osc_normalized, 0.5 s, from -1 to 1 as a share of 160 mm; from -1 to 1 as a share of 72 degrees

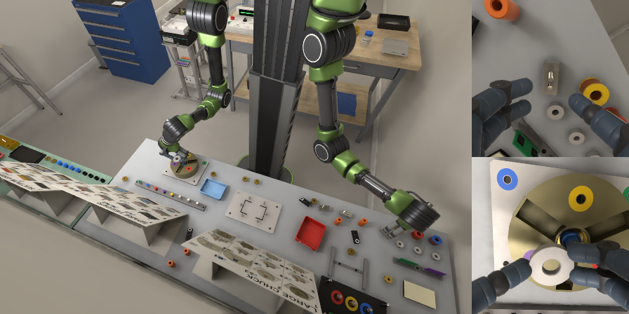R 425 -253 927, -2 7 -100, -34 94 7, 30, tips 0 -24 129, 12 22 130, -12 23 130. L 275 692 924, 0 0 -100, -85 53 0, 34, tips 0 26 146, 12 -25 146, -12 -25 146. Base. Camera 798 337 1808, -48 -32 -81, -50 86 -4

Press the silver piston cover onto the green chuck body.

[-0.048, 0.096, -0.012, 0.000, 0.000, 0.000, 0.76, 0.000, 0.000, 0.000, 0.000, 0.000, 0.000, 0.000, 0.000, 0.000, 0.000, 0.000, 0.000, 0.000, 0.000, 0.000, 0.45, 0.000, 0.000, 0.000, 0.000, 0.000, 0.000, 0.000, 0.000, 0.000, 0.000, 0.000, 0.000]
